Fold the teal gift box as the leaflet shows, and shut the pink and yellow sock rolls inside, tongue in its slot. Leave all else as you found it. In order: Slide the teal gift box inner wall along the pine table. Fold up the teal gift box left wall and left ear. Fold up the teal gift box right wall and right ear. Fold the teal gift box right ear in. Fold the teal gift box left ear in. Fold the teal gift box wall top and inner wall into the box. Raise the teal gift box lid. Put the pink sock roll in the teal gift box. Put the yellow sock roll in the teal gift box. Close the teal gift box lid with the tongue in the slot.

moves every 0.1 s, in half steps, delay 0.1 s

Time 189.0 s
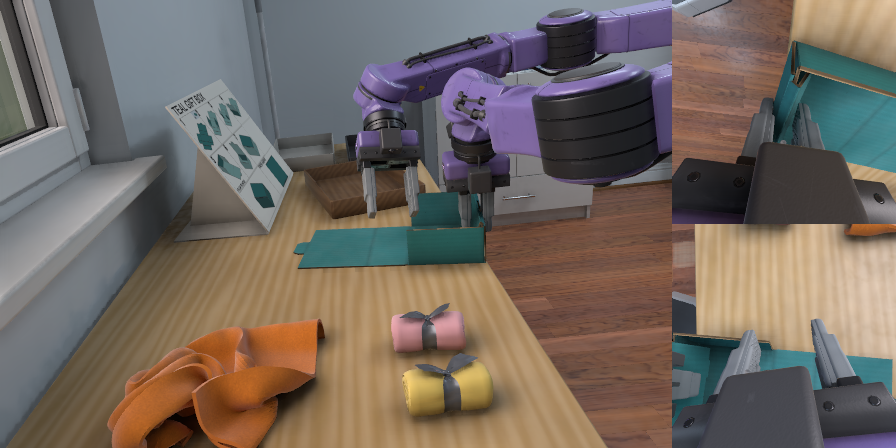C520 R515574453499577436402487487038e598522502 L549590462503598518400502506022e554529369

R504480551500468523500
R506482548500468523500
R508486550500468523500 L501504498
R510490549502468522500 L503502497499498498500
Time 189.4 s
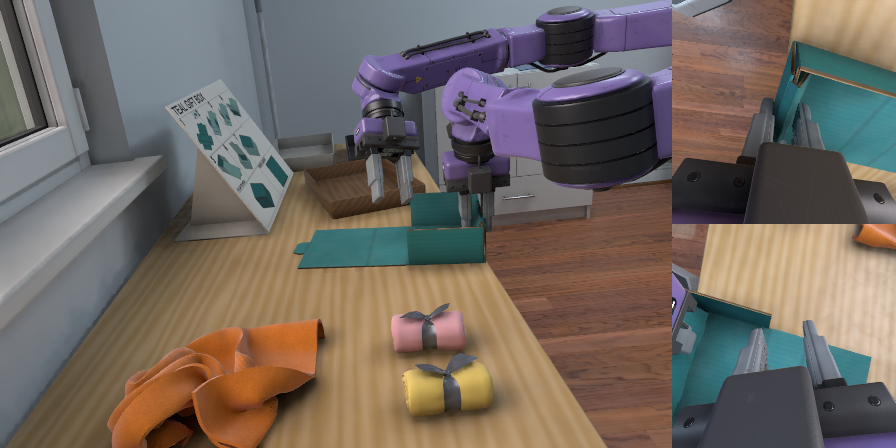C520 R515571460500577436407476472038e599521505 L550590462503598518400502506022e554530369

R513494552503466524500 L503502497499496498500
R515496552503466524500
R517498551503468524500 L504502499499496498500
R514498548502468522500 L502502499499496498500
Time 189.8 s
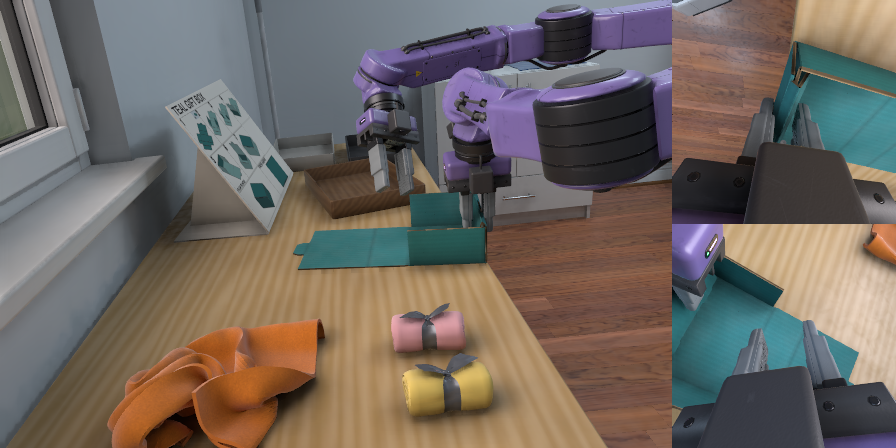C520 R517570467502577437418465455038e600521511 L550590462503598518400503505021e554530369

R514498548502468522500 L502502501
R513498546500468523500 L502502501499496498500
R515500546500468523500 L502504501499494498500
R518500547500468523500 L502504499
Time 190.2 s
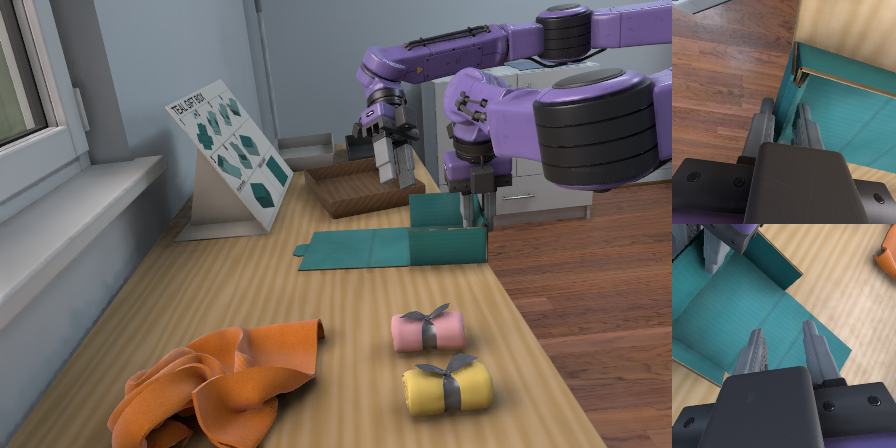C520 R520570476503578438434455440038e603521517 L550590462503598518400503503021e554530369

R517500551502468522500 L502504499
R515500554503468524500 L502504499500496500500
R516502556503468524500 L504504499
R517502553502466522500 L504504499499494498500
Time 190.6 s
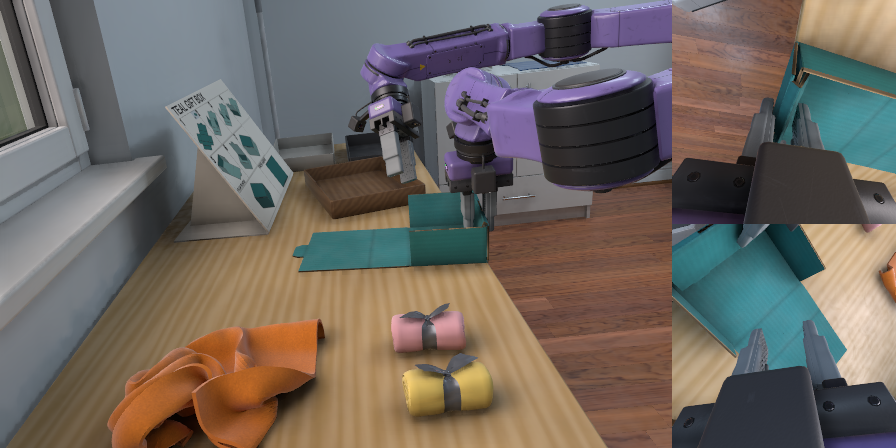C520 R522570484503579439453448429038e606521522 L550590462502598518400502501021e554530369

R522502548502466522500 L504504499499494498509
R528502540502466520500
R537502529501466518500e531506541 L504504501499496498500
R547504520502466516500e529508544 L504504501499496498500
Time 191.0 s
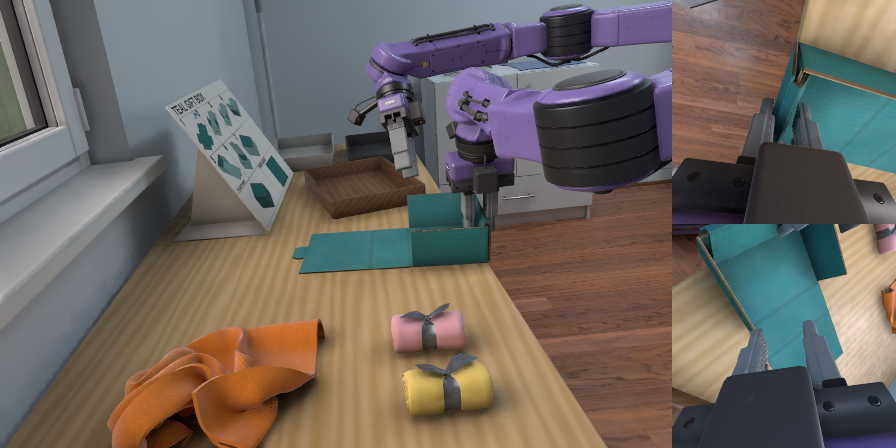C520 R526570491504580441471444422038e608521525 L551590462502598518400503499022e554530368

R555508509504464515500e536512546
R561510501504464513500e538508545 L506504500499496498500
R565512496504464507500 L506504500499496498500
R567514493504468501500
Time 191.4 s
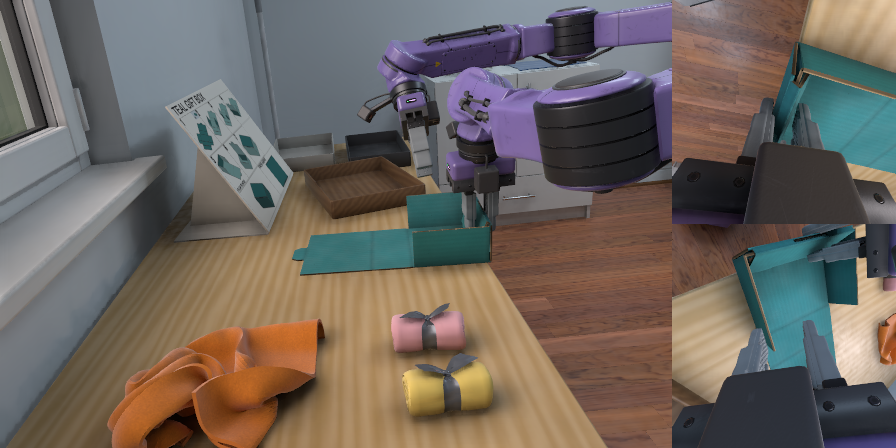C520 R536571492510582444494444417038e615522535 L551590462502598518400503496022e554530369

R566516489506474492500 L504504499500496500500
R565520486506482484500 L504504499500496500500
R560520485508488477500
R554518485509494474500 L502504499499496498500
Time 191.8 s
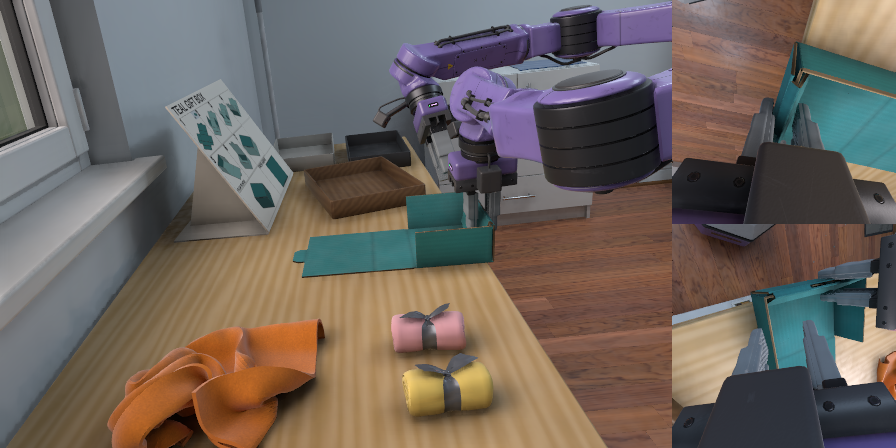C520 R545574490519583448501447415038e617522537 L551590462501598518400502494021e554530368

R542514488508498477500
R530510489507498481500 L502504499
R519506493
R510504497502500493500
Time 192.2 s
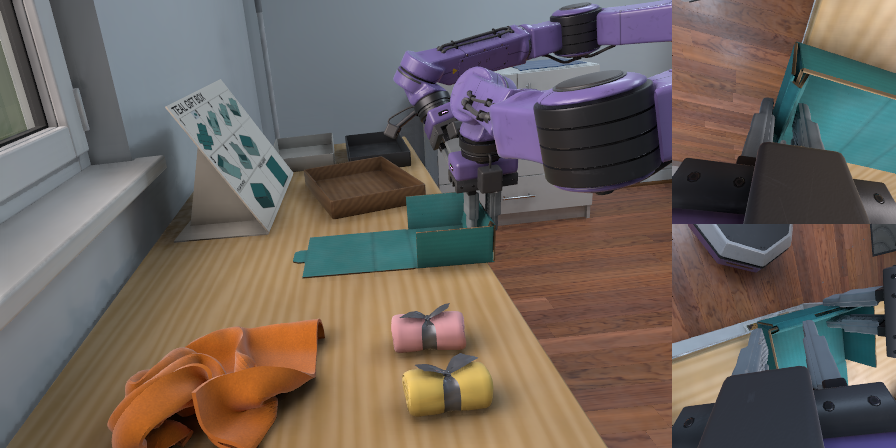C520 R552576488531582453497451413038e617521537 L552590462502598518400503493021e554530368

hold
hold
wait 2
R499504498
R499508498
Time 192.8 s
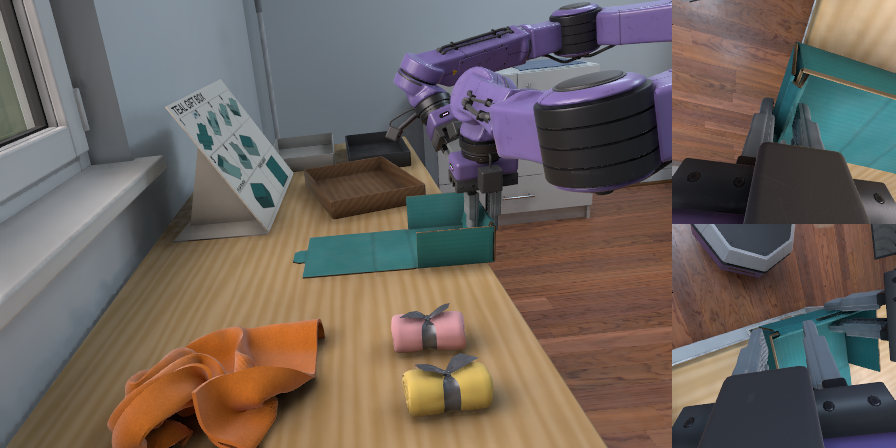C520 R553576488532582453495451413038e617521537 L552590462502598518400503493021e554530368

R499512498
R498514499
R497516497
R496516495
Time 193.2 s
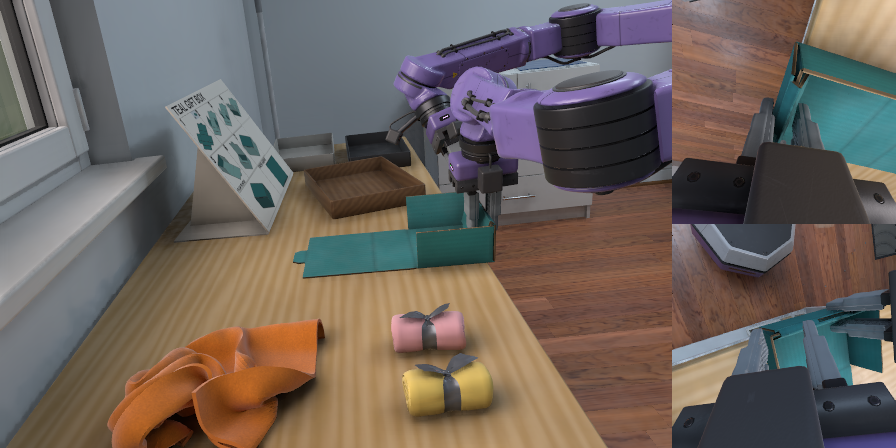C520 R552578488532582453496451413038e616522536 L552590462502598518400503493021e554530368

R498516492
R498516492
R498516494
R499514496
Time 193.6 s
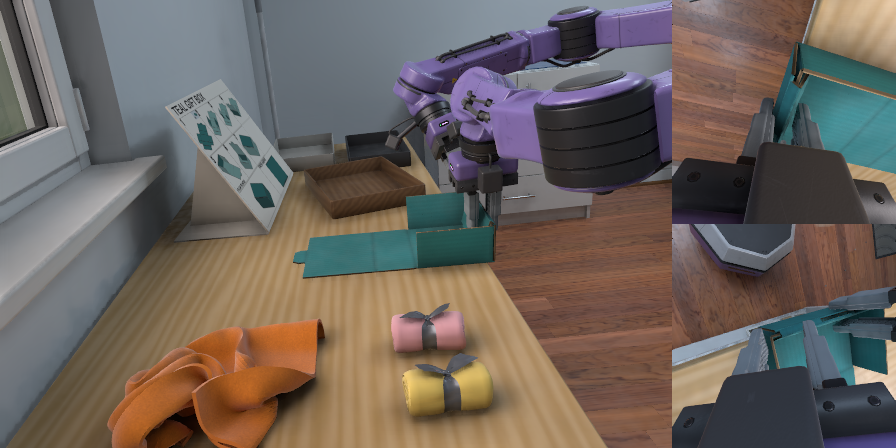C520 R552580487532582453495451413038e616523536 L552590462502598518400503493021e554530368

R499510498
hold
hold
hold
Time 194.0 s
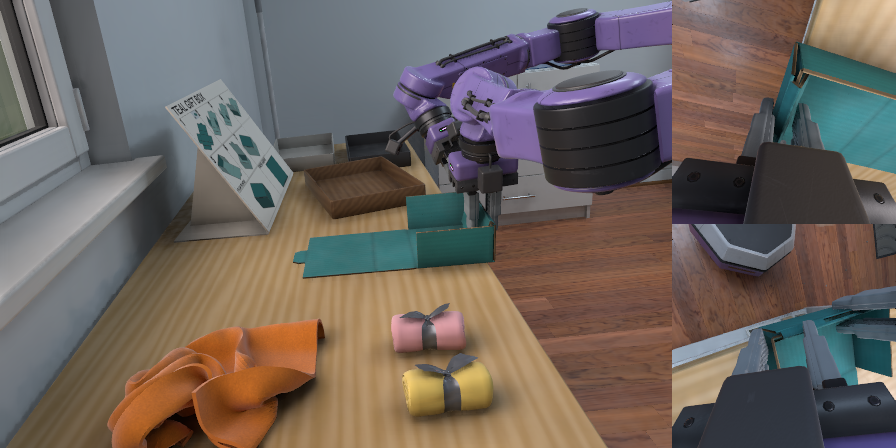C520 R552582487532582453495451413038e615524535 L552590462502598518400503493021e554530368

R498502501
hold
R498504501
R499504502
R499506502
hold
R501506502
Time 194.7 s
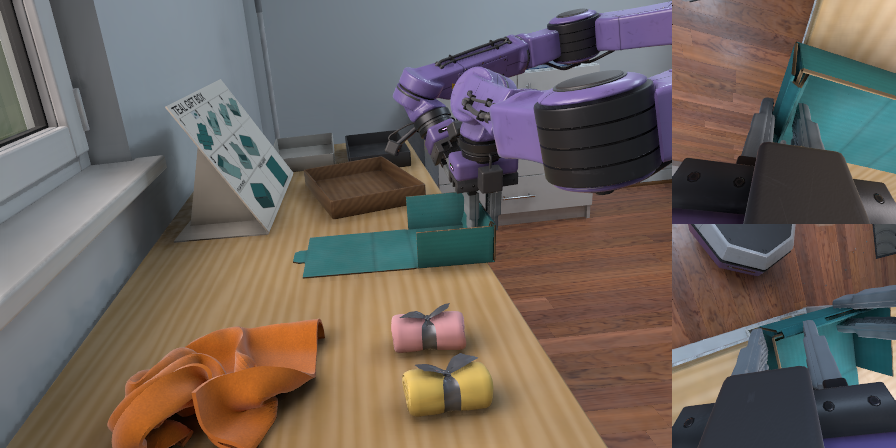C520 R552583487532582452495451413039e615524535 L552590462502598518400503493021e554530368

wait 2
R501508502
R500510500
hold
L499502498500500500514
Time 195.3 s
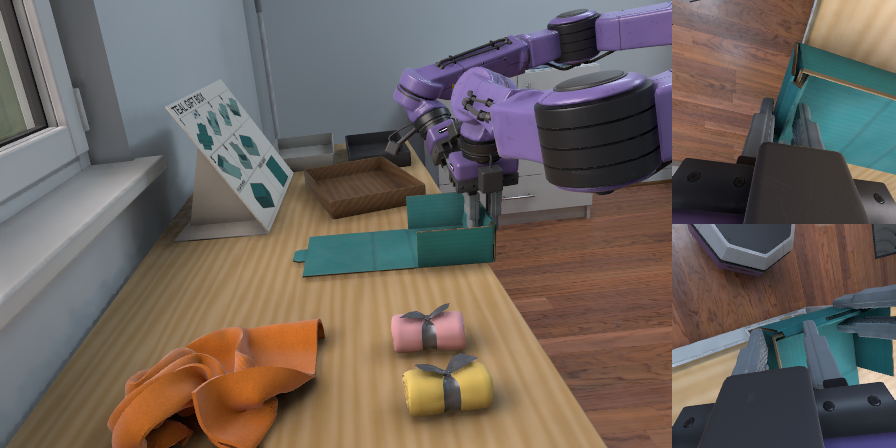C520 R552583487532582452495451413039e615524535 L552590462502598518400503493021e554530368

L498500499500502500512
R498510501 L496498499502506499510
L493492498504510501500
L491486498505512503500
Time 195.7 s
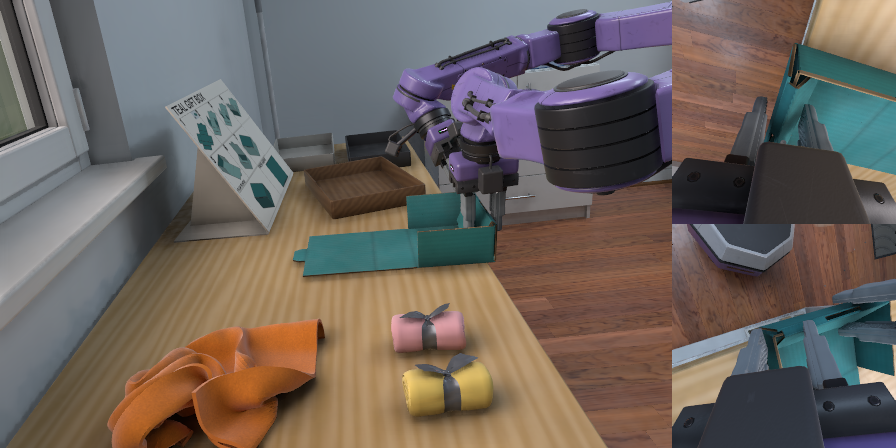C520 R552583487532582452495451413039e615524535 L552590461502598518400503494045e554530368

L493482496507512502500
L494476493509512502500
L494474487511510501500
L496470485513506502500
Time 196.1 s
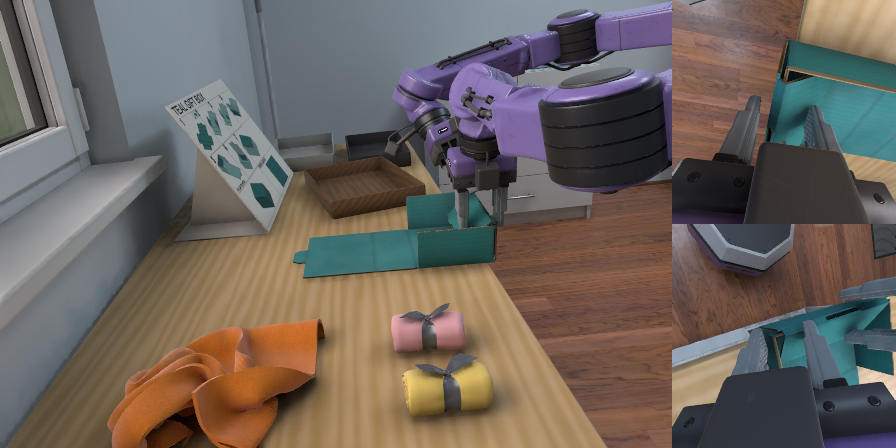C520 R552583487532581452495450413039e615524535 L551587461502597522400501502046e554529364

L496468480513502501500
L500468479513500501500
L502472477513500501500
L501476475511500501500
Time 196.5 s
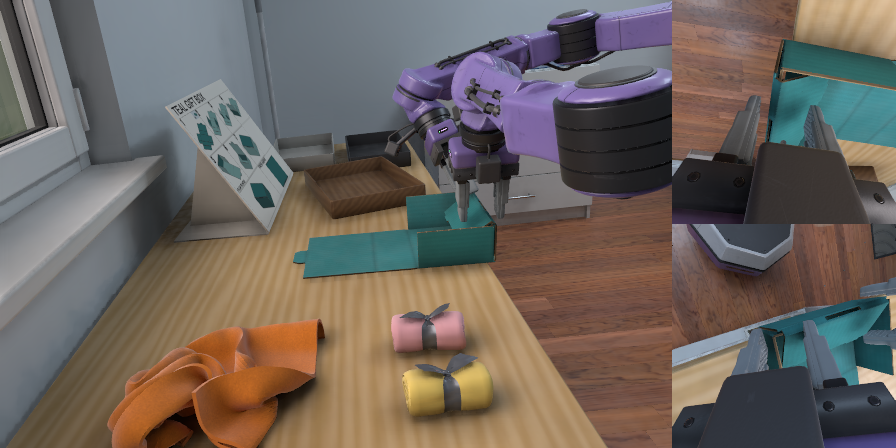C520 R552583487532581452495450413039e615524535 L550582458501596528400500503046e555529359

L501482473511500501500
L499490469510500499500
L501496466510500499500
L502498464510500499500
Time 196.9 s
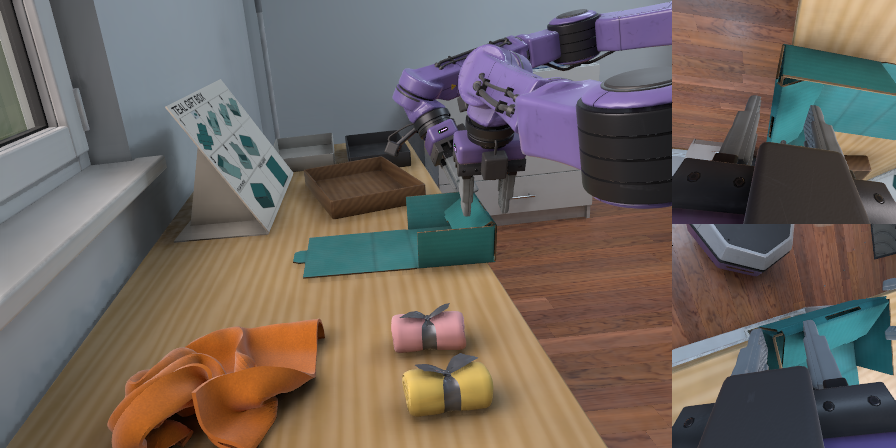C520 R552583487532581452495450413039e615524535 L551579454500594534400499503046e556529351

L504500463510500499500
L505500465510500499500
L503500466510500499500
L500498465510500499500
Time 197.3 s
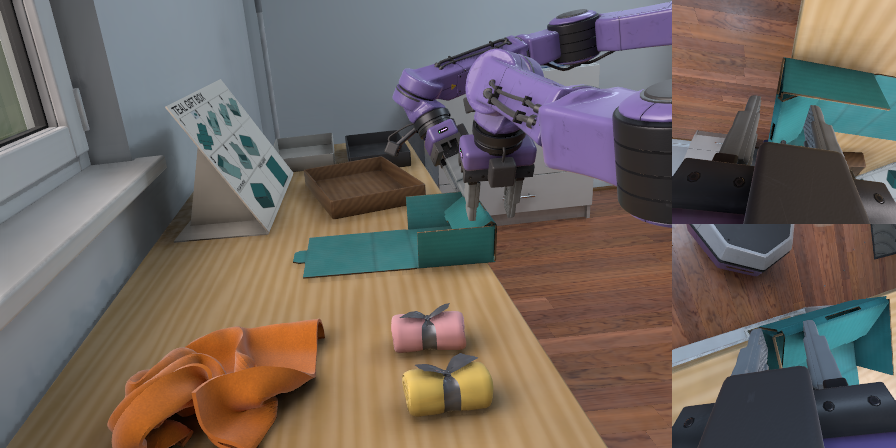C520 R552583487532581452495450413039e615524535 L552578447501591541400499503046e561530341

L500502465510500497500
L501504466508500498500
L503510474506500498500
L505516482506500498500e519510472
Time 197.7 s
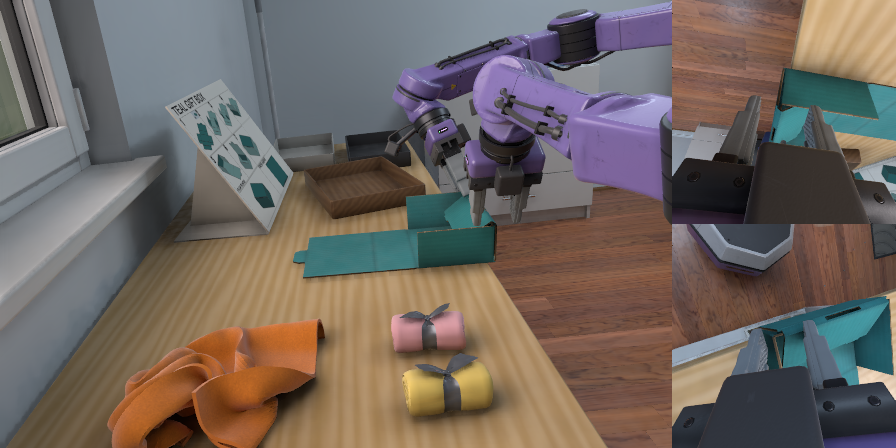C520 R552583487532581452495450413039e615524535 L552578442501589545400500503046e565530334

L504524491e514516483
Re500510500 L503530497
L502530501
L502530506500500500500
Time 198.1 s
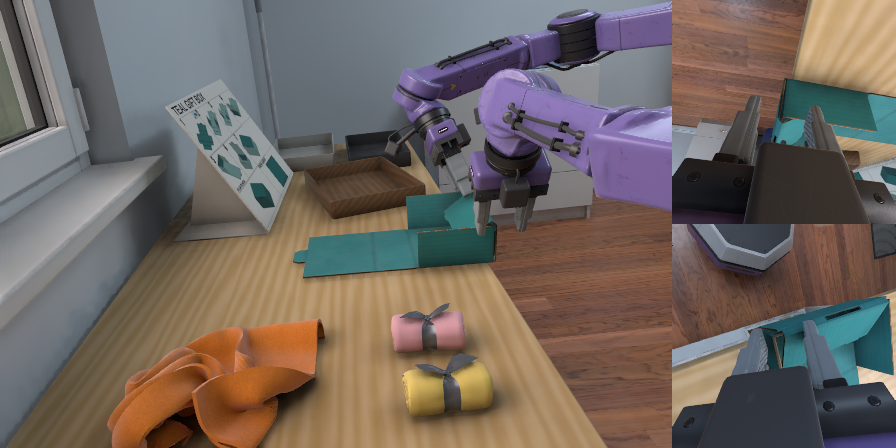C520 R552583487532582452496450413039e615525535 L553582440501588547400500503046e566532332

L502524506
L502520506
L501512504
hold
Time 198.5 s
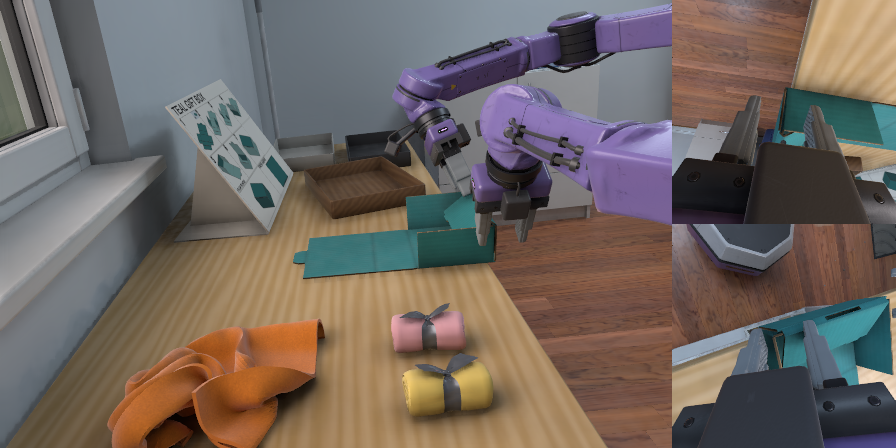C520 R551583487532582452496450413039e615525535 L553585441501588547400500503046e566534332

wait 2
L501502502
hold
L501502504
L502502506
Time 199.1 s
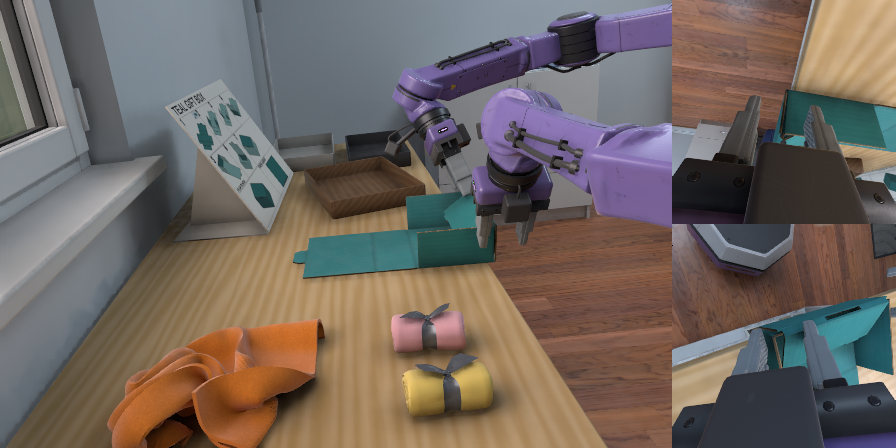C520 R551583487532582452496450413039e615525535 L554586441501588547400500503046e566534333

L502502508
R501510498502500499495 L505502509
L505502509
L504502507
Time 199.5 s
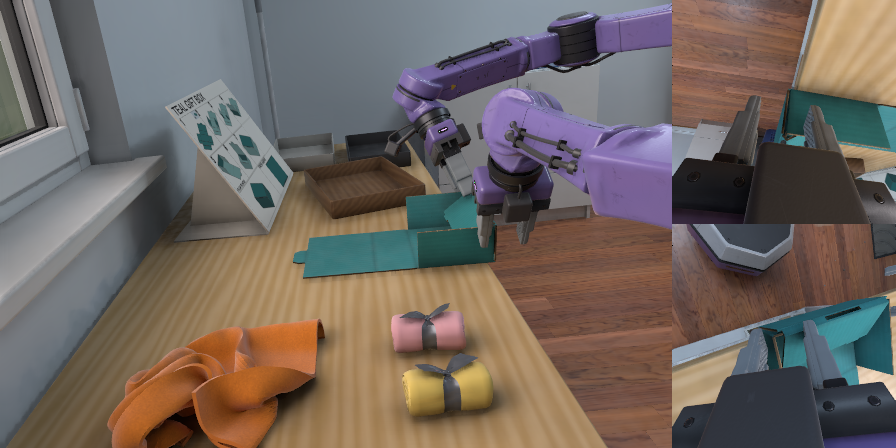C520 R552583486532581451496450413035e615525535 L554586442501588547400500503046e566534334

L503502510
R499510498502500499495 L501502510
L501500510
L501500510
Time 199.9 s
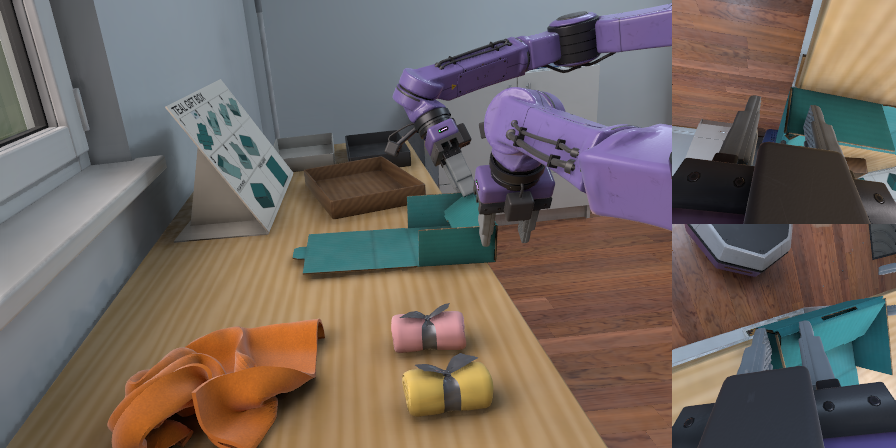C520 R552582486532581451495450414031e615525535 L555587443501588547400500503046e565535335

L500500508
hold
L497500503
hold
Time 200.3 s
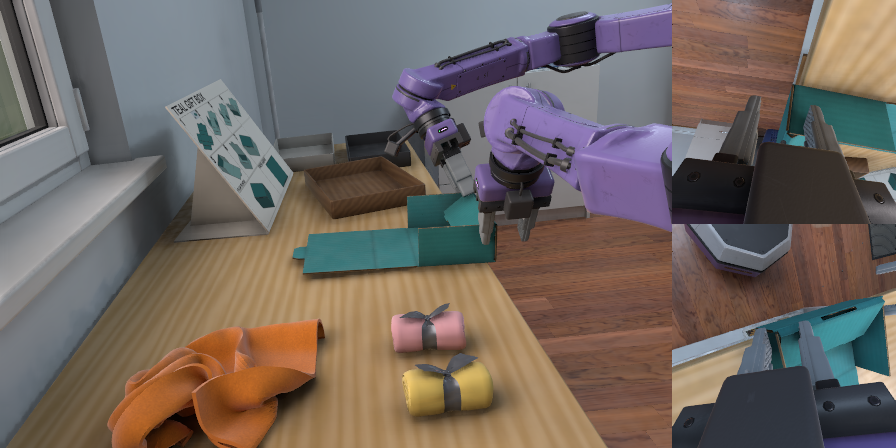C520 R551582486532581451495450414031e615525535 L555586444501588547400500503046e564535336

hold
hold
hold
R502510499
R502512499
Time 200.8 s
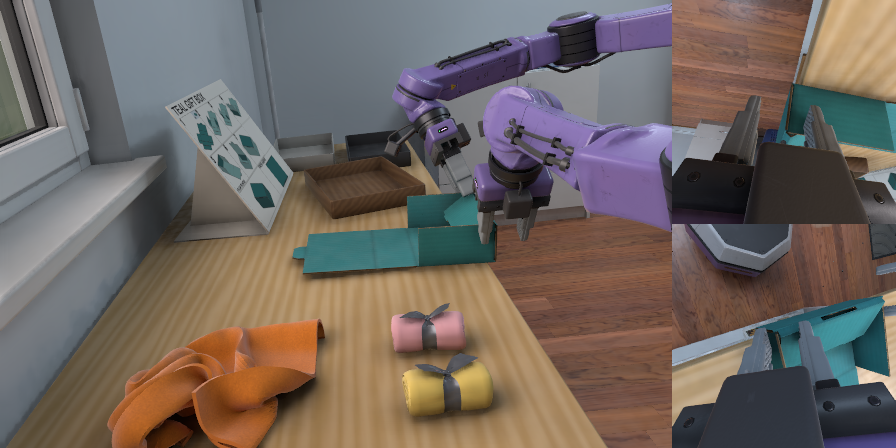C520 R551582486532581451495450414031e615525535 L555586445501588547400500503046e564535336

R500514500
R500516500
R498518501
R498520501
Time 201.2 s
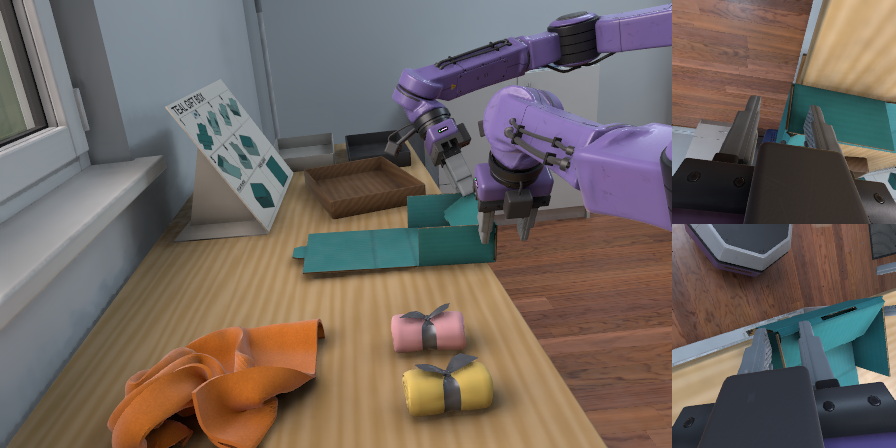C520 R551583486532581451495450414031e615525534 L555586445501588547400500503046e564535336

R498520501
R498522501504500501500
R498522501
R498524501
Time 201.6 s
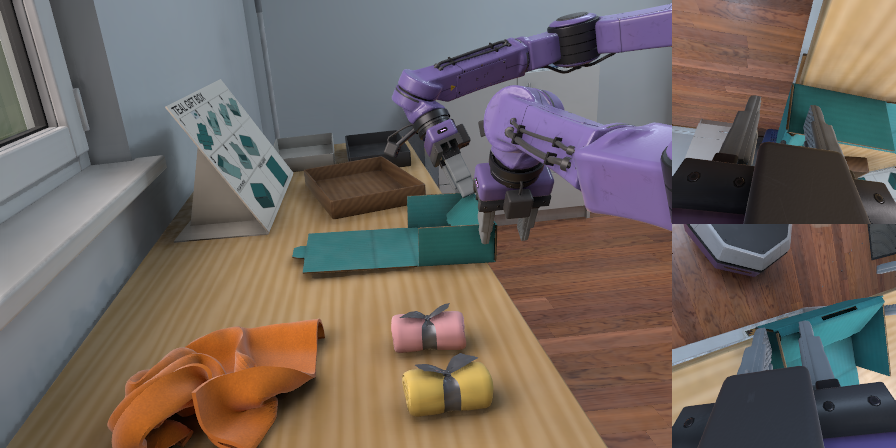C520 R551583486532581451496449414031e615526534 L555586444501588547400500503046e564535336

hold
R498524501
hold
hold
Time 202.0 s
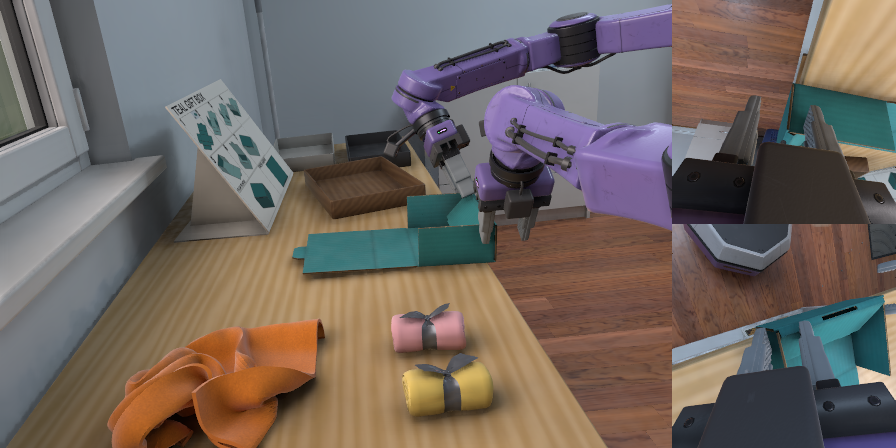C520 R551583486532581451496449414031e614526534 L555586444501588547400500503046e564535336

hold
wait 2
R500522500506500498500
R500524500505500496500
R500524500505500494500
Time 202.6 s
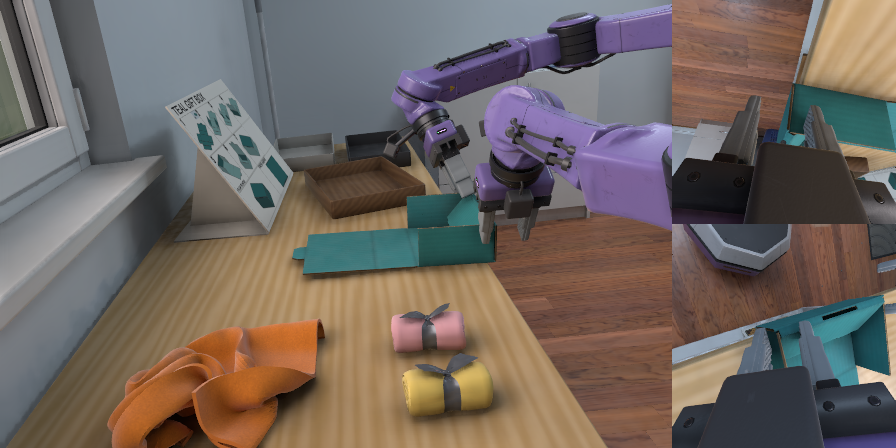C520 R551583486532581451496449414031e614526534 L555586444501588547400500503046e564535336

R500526500505500494500
R500528500505500494500
R500528500507500494500
R500528500506500492500
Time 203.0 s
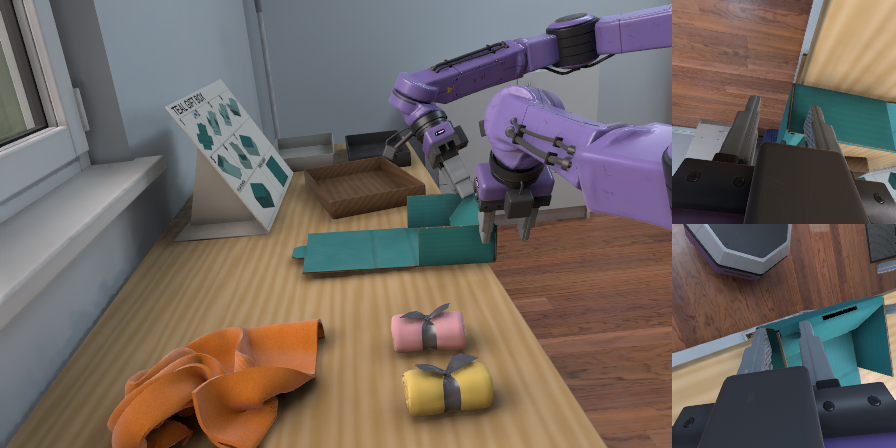C520 R551583486535580450494449414031e613526532 L555586444501588547400500503046e564535336

R500528500
R500528500504500493500
R498528501505500494500
R498522501505500494500
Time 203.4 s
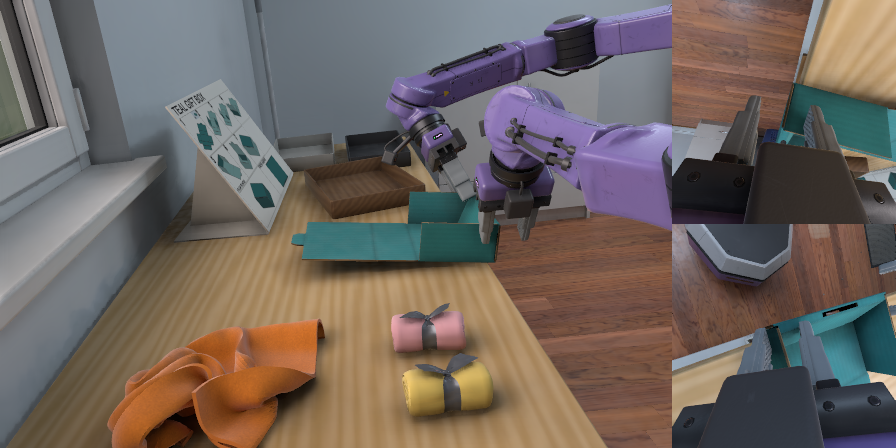C520 R551585486538578451493450414031e612527530 L555586444501588547400500503046e564535336

R498512501
R502508499503500497500
hold
L500502500
